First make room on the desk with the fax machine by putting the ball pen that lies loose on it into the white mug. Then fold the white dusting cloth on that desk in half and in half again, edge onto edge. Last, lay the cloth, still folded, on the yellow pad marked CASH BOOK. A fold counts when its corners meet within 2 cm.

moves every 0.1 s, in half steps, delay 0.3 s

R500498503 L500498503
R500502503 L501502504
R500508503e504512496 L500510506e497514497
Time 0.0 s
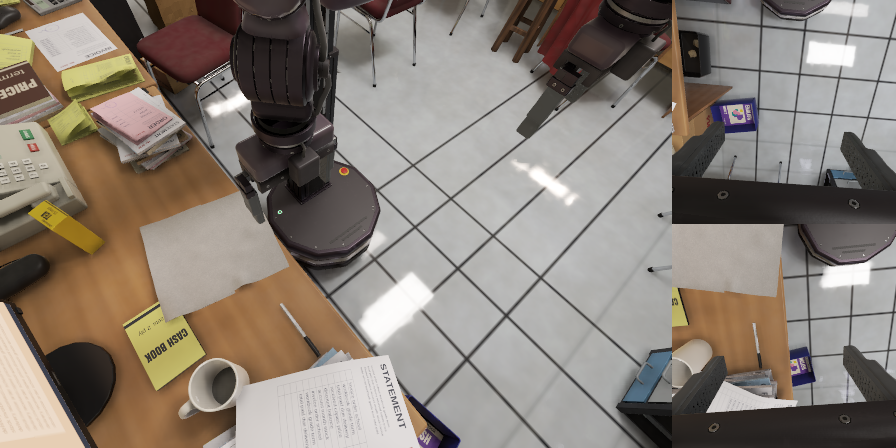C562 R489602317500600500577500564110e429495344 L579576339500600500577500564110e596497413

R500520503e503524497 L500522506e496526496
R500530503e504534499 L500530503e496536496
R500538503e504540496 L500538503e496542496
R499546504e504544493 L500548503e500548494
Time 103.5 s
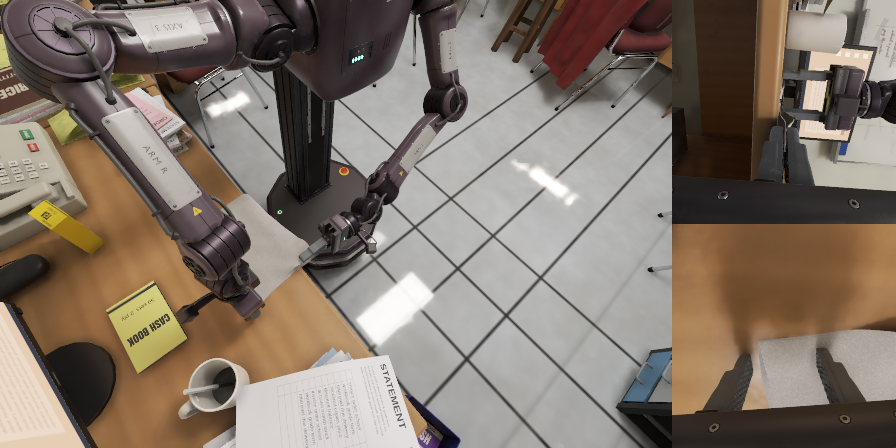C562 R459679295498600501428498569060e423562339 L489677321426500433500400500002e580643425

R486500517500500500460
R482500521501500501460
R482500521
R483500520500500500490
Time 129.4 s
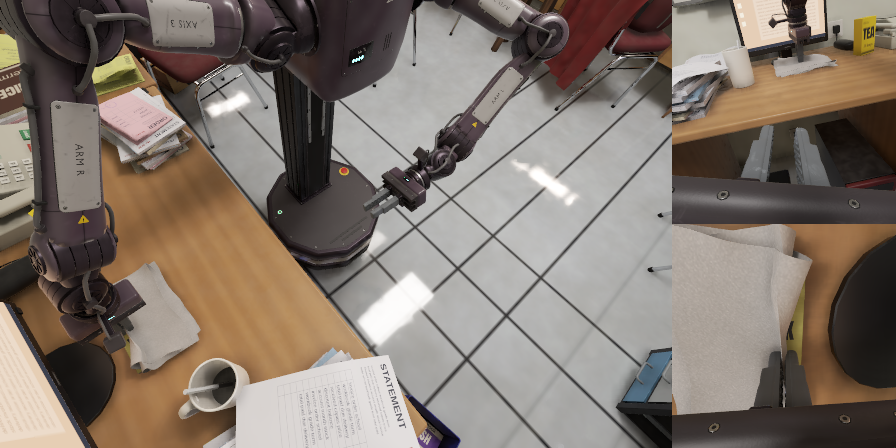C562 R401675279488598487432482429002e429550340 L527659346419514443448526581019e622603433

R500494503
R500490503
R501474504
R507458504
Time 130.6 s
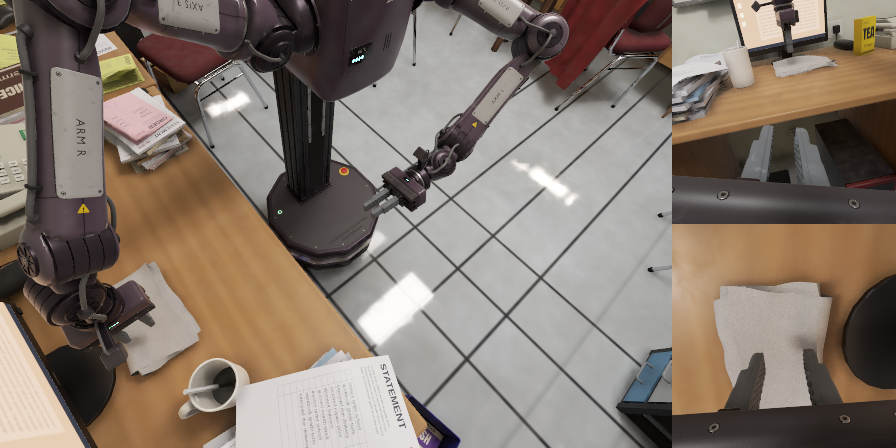C562 R418661276497600498425496434035e435543341 L527660346419514443447526581019e622603433

hold
hold
R490498518500522494515
R479498538501546490500
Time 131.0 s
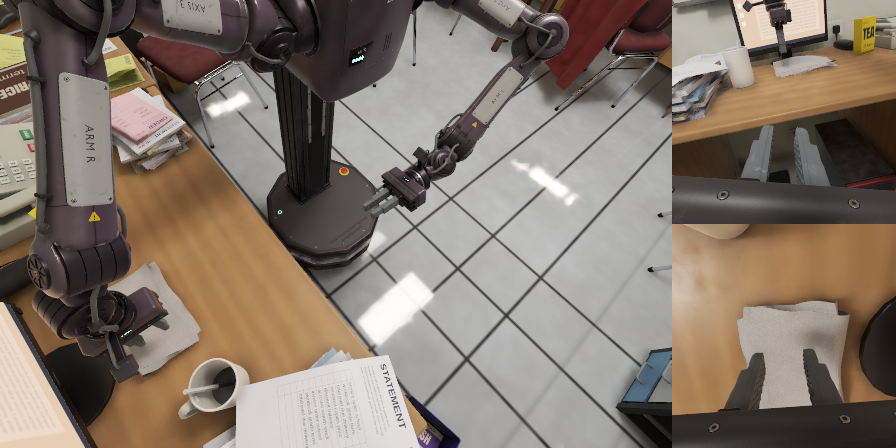C562 R422660276499600500424499436035e435544340 L527659346419514443448526581019e622603433

R474498550501558487500
R475498551501560487500
R475498551504560487500
R474498550504560487500
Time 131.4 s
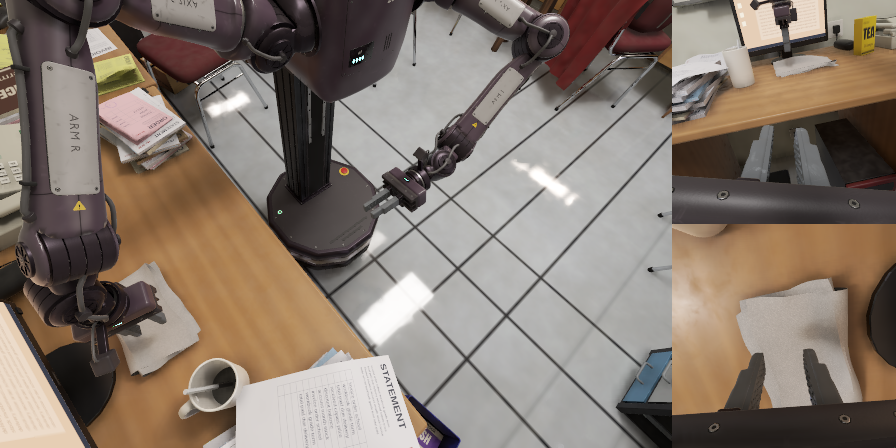C562 R419660282506600500408505460040e428543346 L527659346419514443448526581019e622603433

R472500548501560487500
R471502550500562489500
R468506553501562490500
R468510555501562493500
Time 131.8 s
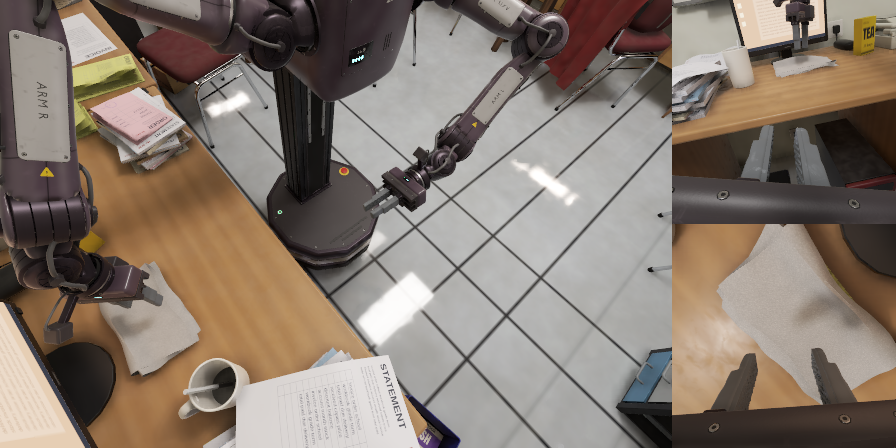C562 R412661294516599496402516512050e418544357 L527659346419514443448526581019e622603433

R464518557501562496500
R461526557500560497500
R464526551500552500500
R471520544500542500500
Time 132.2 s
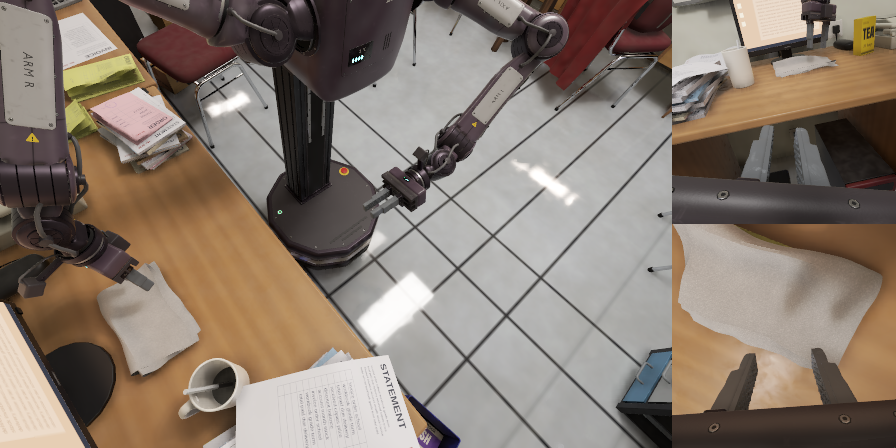C562 R405663304517598489416521551050e411544369 L527659346419514443448526581019e622603433

R482510527499526501500
hold
hold
R501498501
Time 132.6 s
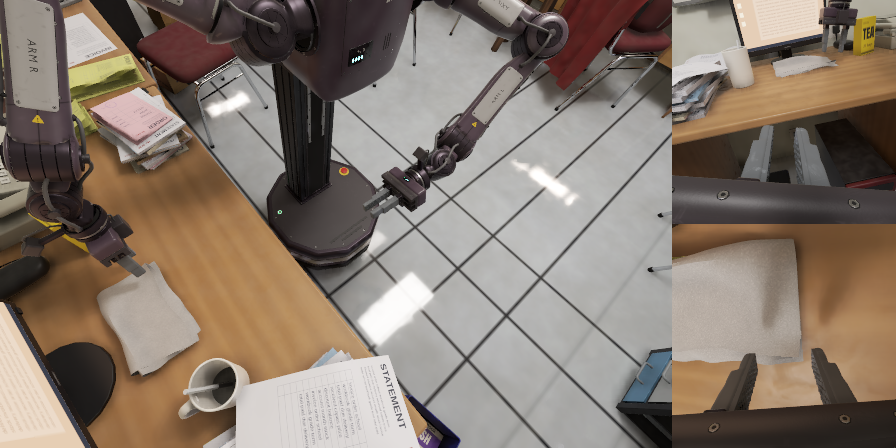C562 R399668313513598484437521575050e408545377 L527659346419514443448526581019e622603433

R501502501
R501518501
R503534497
R504538496
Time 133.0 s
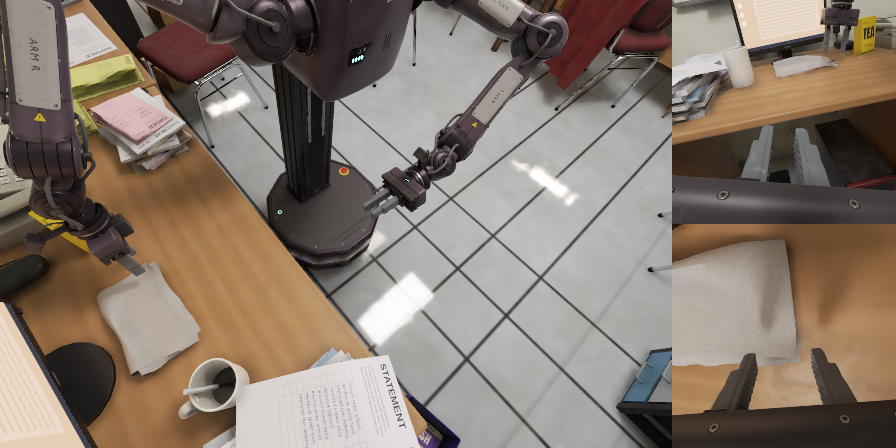C562 R399669313513598484437521575050e408545377 L527659346419514443448526581019e622603433

R503530497
R503516500500500500500
hold
hold
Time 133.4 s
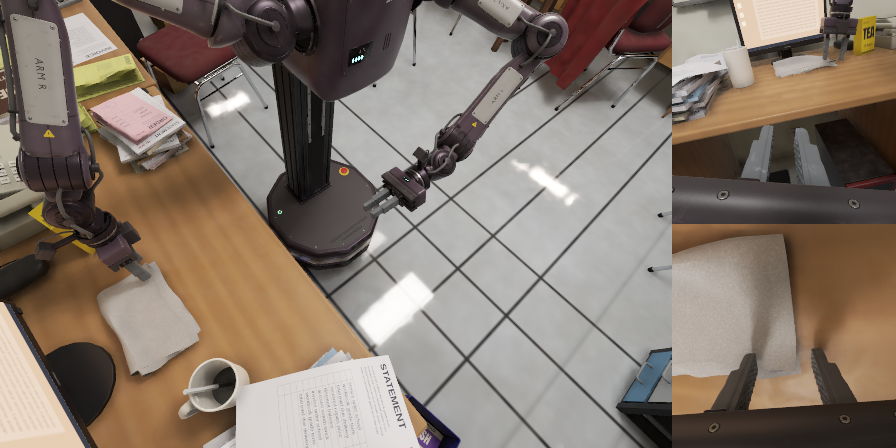C562 R400677312513598484437521575050e407550373 L527660346419514443448526581019e622603433

hold
R500498503500500500460
R501498501500500500460
R504496499500500500460
R506496494
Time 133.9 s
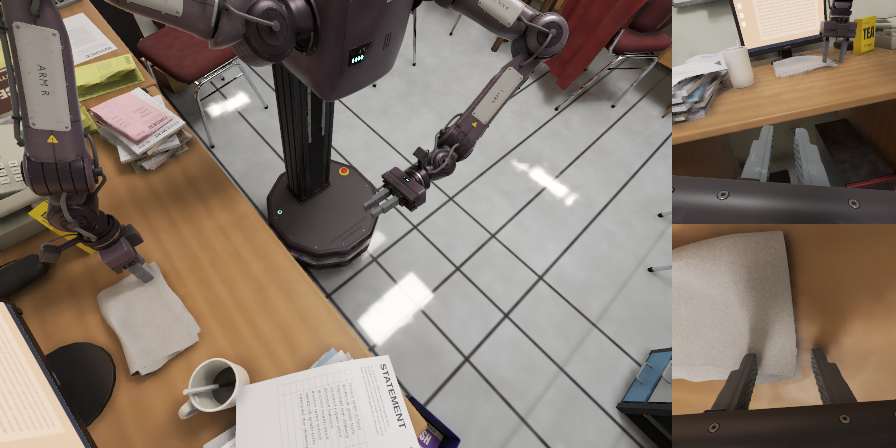C562 R400677312513598484437521575050e406550372 L527659346419514443448526581019e622603433

R508496491500500500462
R511494489
R513494490
R510496493
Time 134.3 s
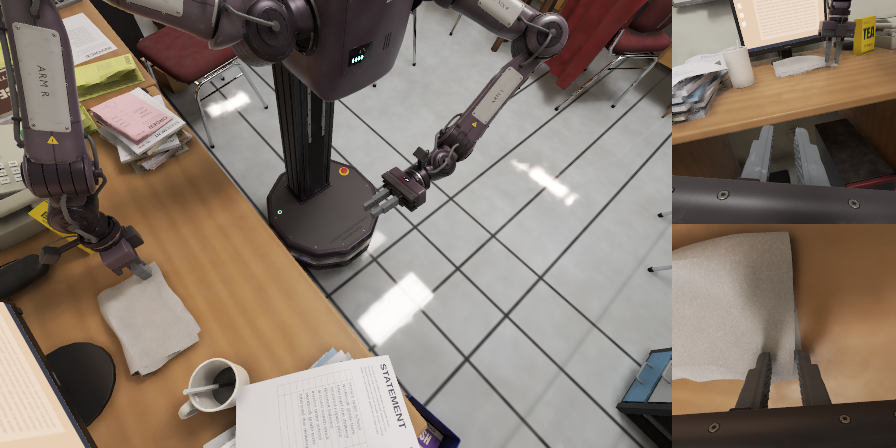C562 R402676310513598484437521575011e407551372 L527659346419514443448526581019e622603433

R508500494
hold
hold
R501498501
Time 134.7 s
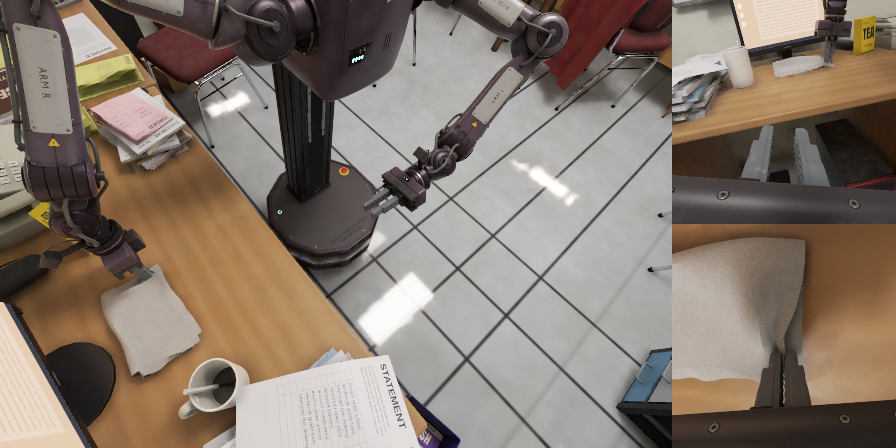C562 R403676308513598484437521575002e407551371 L527659346419514443448526581019e622603433

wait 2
R500498503
R501488504
R506478506
R511476506
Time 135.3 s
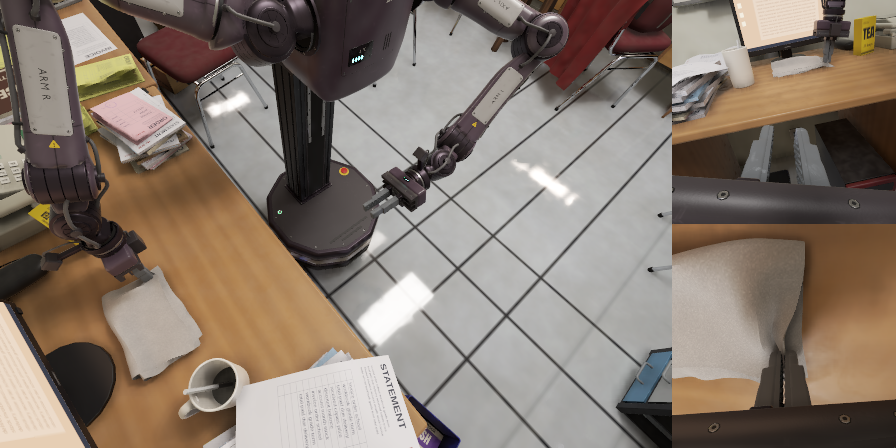C562 R404675308513598484437521575002e407551371 L527659346419514443448526581019e622603433

R514480506
R516488507
R518494507
hold
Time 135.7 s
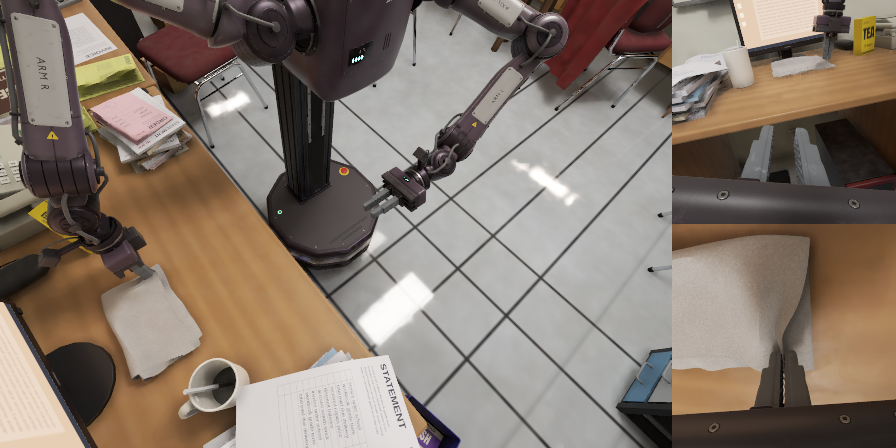C562 R406671308513598484437521575002e408548373 L527659346419514443448526581019e622603433

R503498503
hold
hold
R504506501
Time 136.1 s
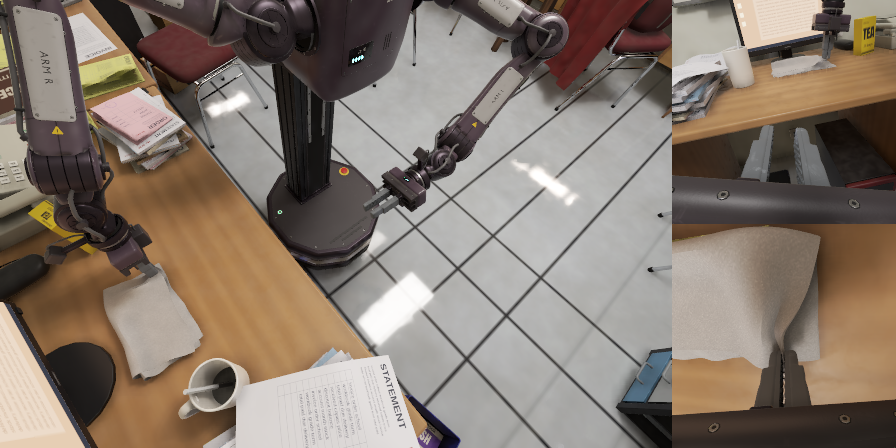C562 R408671309513598484437521575002e408547374 L527659346419514443448526581019e622603433

R508514500
R507518499
R504516499
R503508500
R503506500
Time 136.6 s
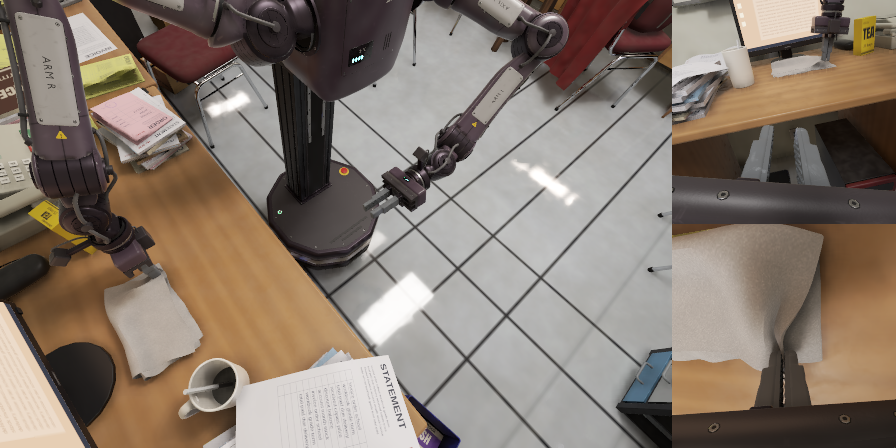C562 R409674309513598484437520575002e407549372 L527659346419514443448526581019e622603433

hold
hold
R503504500500500500538
R503502500
hold
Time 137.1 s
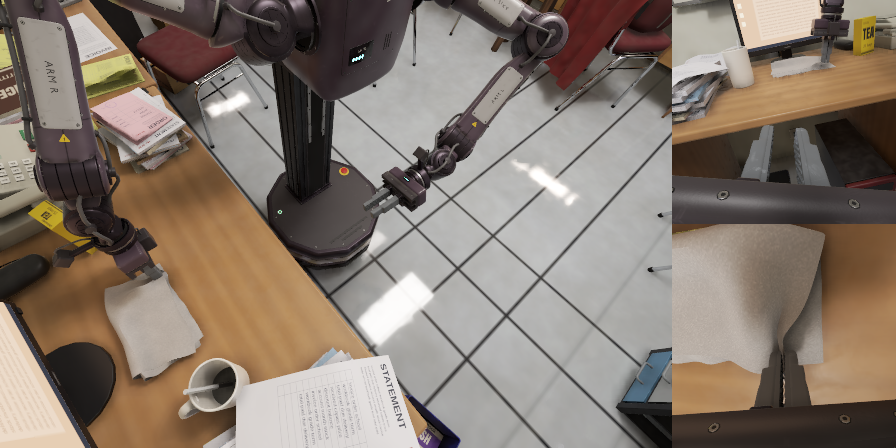C562 R409674309513598484437520575002e407549371 L527659346419514443448526581019e622603433

R501500499
R499494501
R500488503
R501472504
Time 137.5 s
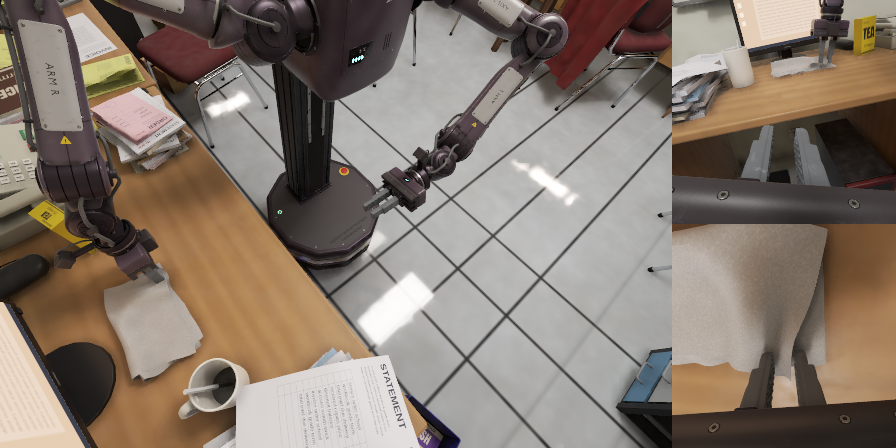C562 R409674308513598484437520575039e407550371 L527660346419514443447526581019e622603433

R503458500500498500500
R511454483501486501500
R524460462503474506500
R536476443504464510500
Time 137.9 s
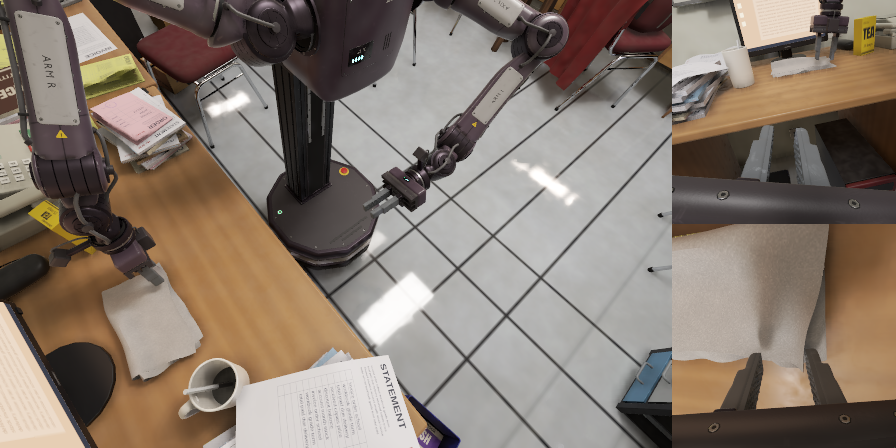C562 R410669308513598484437520575040e408546374 L527659346419514443448526581019e622603433

R543492430506456511500
R543500427506452511500
R543500427506452511500
R545498429506454511500
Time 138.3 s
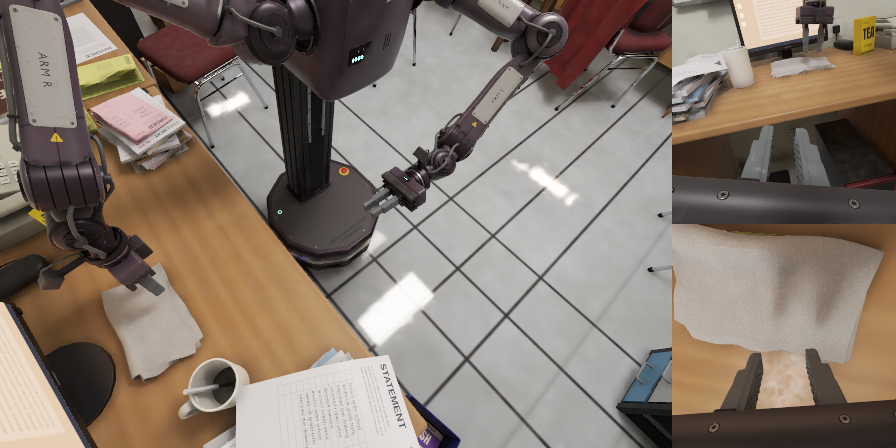C562 R418664293509599491415512552040e412546363 L527660346419514443447526581019e622603433

R543498430506456511500
R538498439504460510500
R529498453503468508500
R517496474501482504500
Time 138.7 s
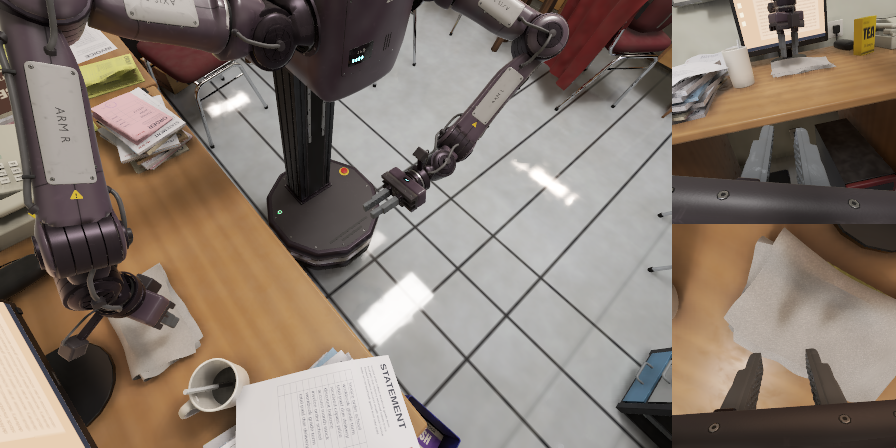C562 R427664277503600499402503520040e420554346 L527659346419514443447526581019e622603433

R507496493
hold
hold
hold
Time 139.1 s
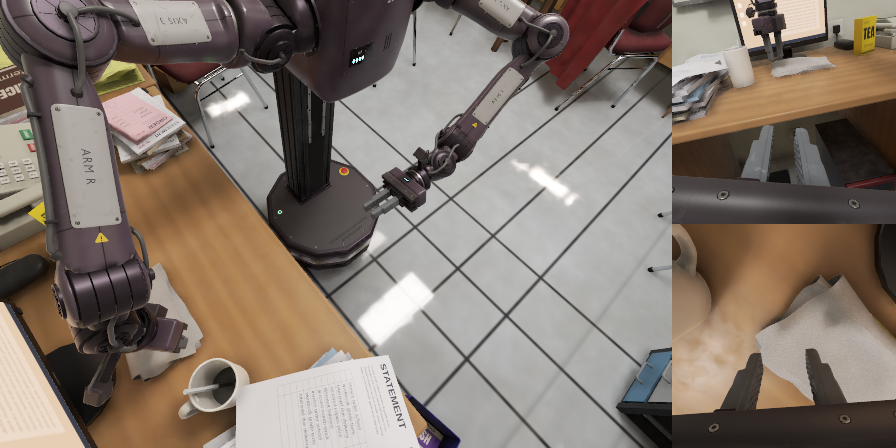C562 R430664272500600500400500508040e425557339 L527659346419514443448526581019e622603433

hold
R503504511497474509492
R506510517493450516500
R507510518493442518500
R507508518493440518500
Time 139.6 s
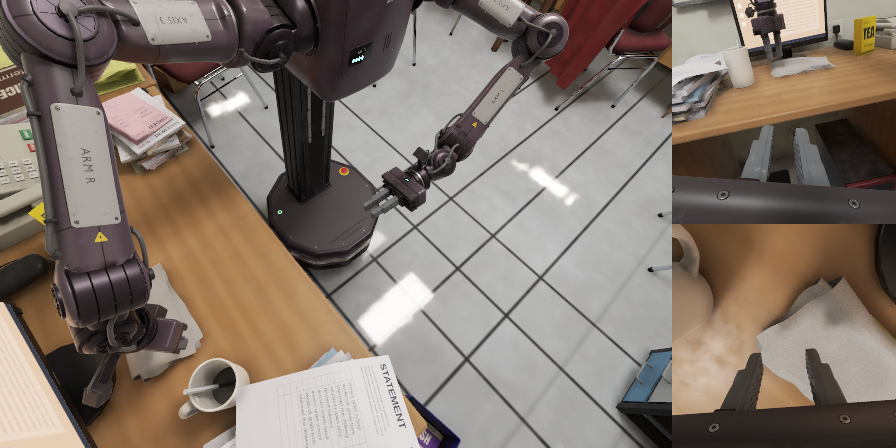C562 R430664272499600500400499506040e426555339 L527659346419514443448526581019e622603433

R507512518494442517500
R507516515494444517500
R504524510496456513500
R501530507497470509500
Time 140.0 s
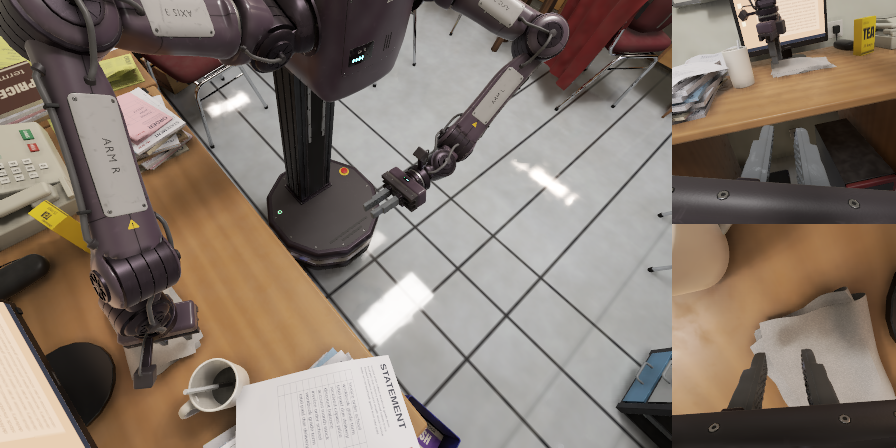C562 R432667275487599492409485462032e430550340 L527659346419514443448526581019e622603433

R500530503499484504500
R499526501499496501500
R499516501
hold
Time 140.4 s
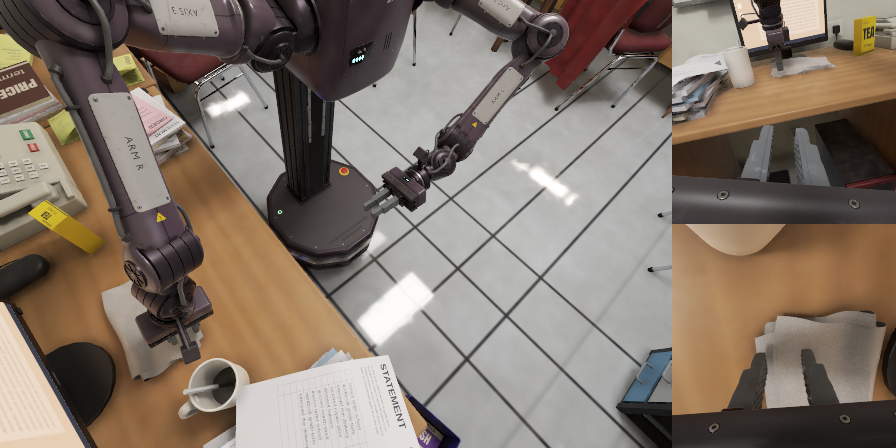C562 R433673277481597485426476438032e432551338 L527659346419514443448526581019e622603433

hold
hold
hold
R494496497503500497500
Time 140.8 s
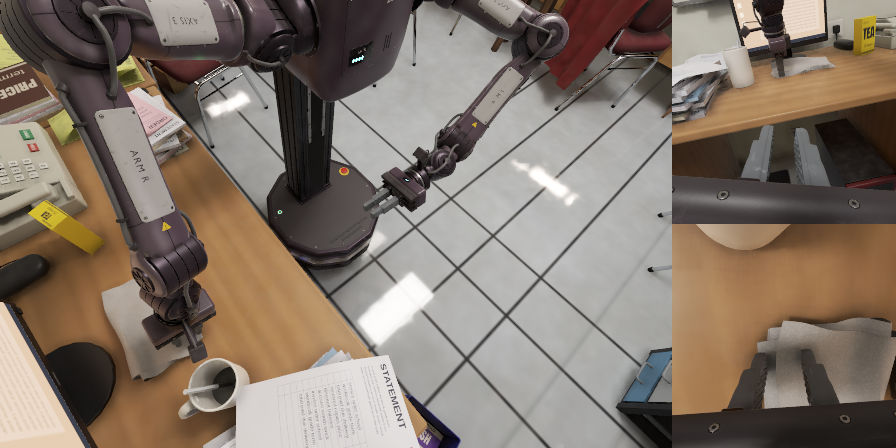C562 R432676277481597484426475438032e431552337 L527659346419514443448526581019e622603433

R489494494504500493500
R486494492508500489500
R486494492514500483500
R487494490514500483500
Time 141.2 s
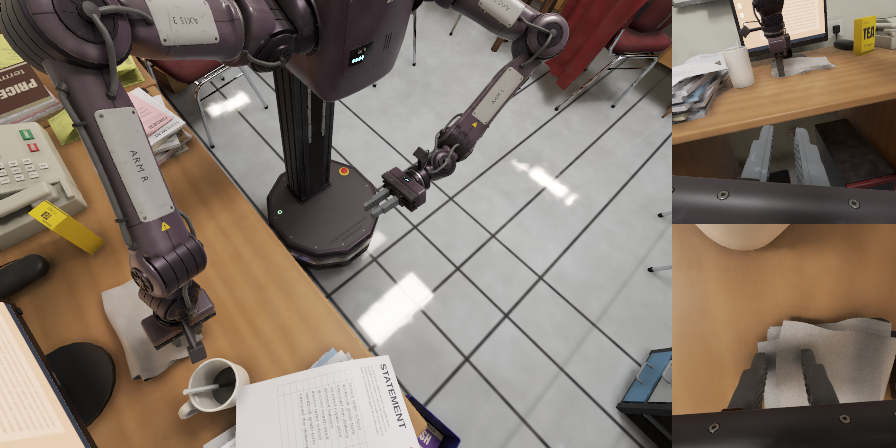C562 R432676276483597486426477437032e431553337 L527659346419514443447526581019e622603433

R490496493511500486500
R496496499507500493500
R497496503503500497500
hold
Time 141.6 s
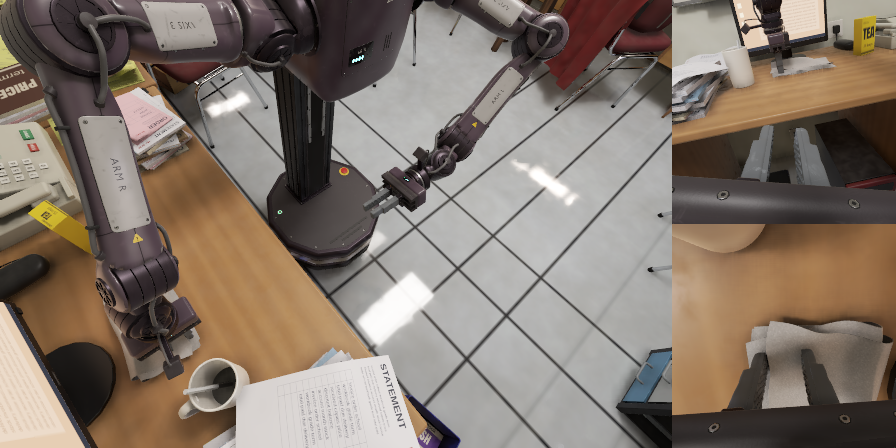C562 R429675274494600495424492436032e429556336 L527659346419514443448526581019e622603433

hold
R500498503
hold
R500498503500500500468
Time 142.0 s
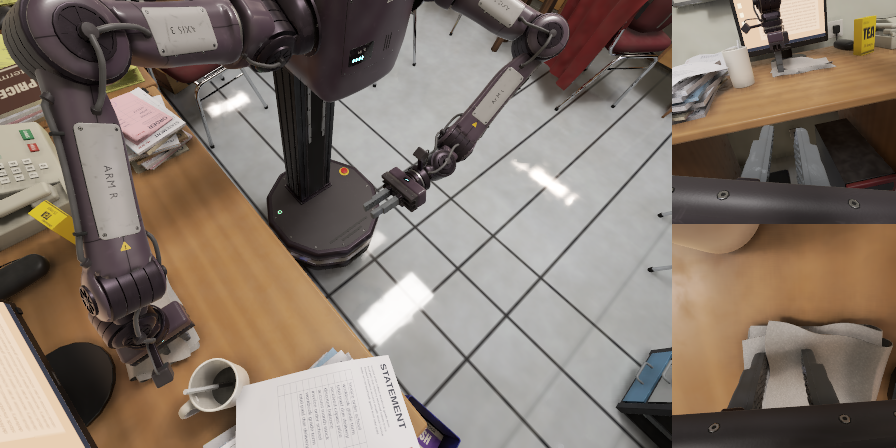C562 R428675273497600497424496436032e429557336 L527659346419514443448526581019e622603433

hold
hold
hold
hold
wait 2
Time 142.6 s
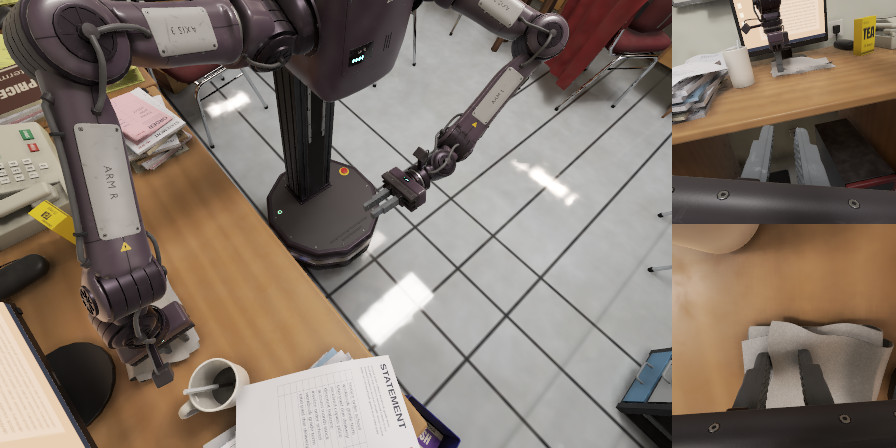C562 R428675273497600497424496436012e429557336 L527659346419514443448526581019e622603433

hold
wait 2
R503486508490500510500
R506476514483500520500
R507474518480500523500
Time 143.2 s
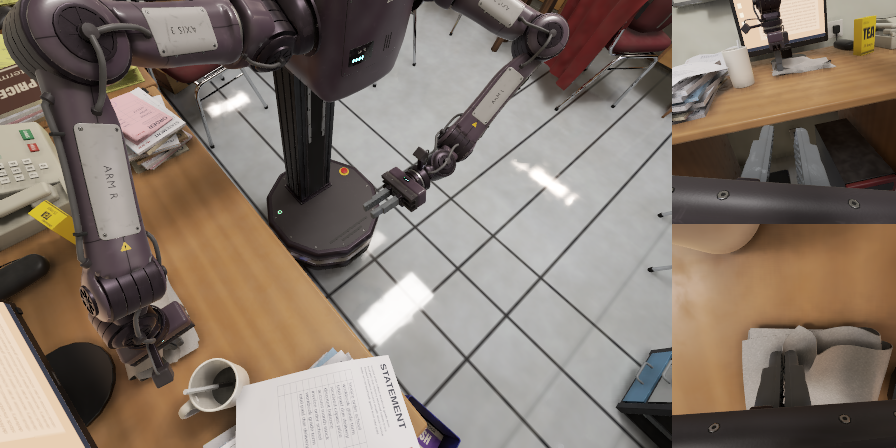C562 R428675273497600497424496436002e429557336 L527659346419514443448526581019e622603433

R506478520480500523500
R506486520479500524500
R506496520480500526500
R507502518482500521500e523498486
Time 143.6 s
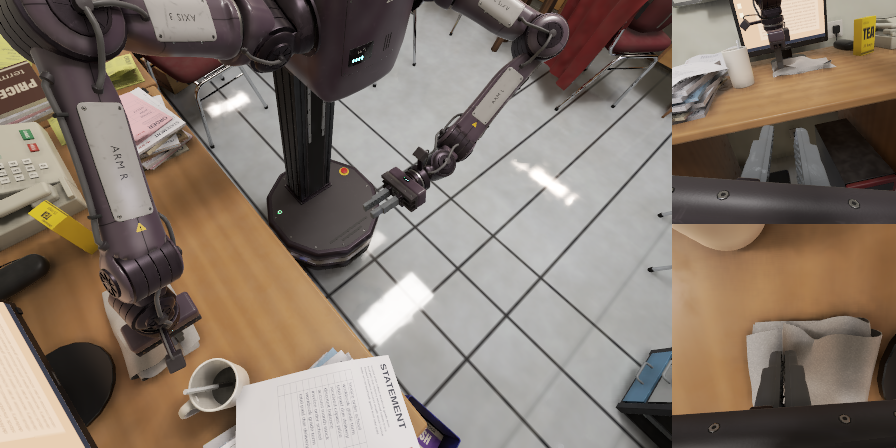C562 R429671276483597485425478437002e431549339 L527659346419514443448526581019e622603433

R509506517483500520500
R506510514485500519500
R503512511487500513500
R501508507493500507500
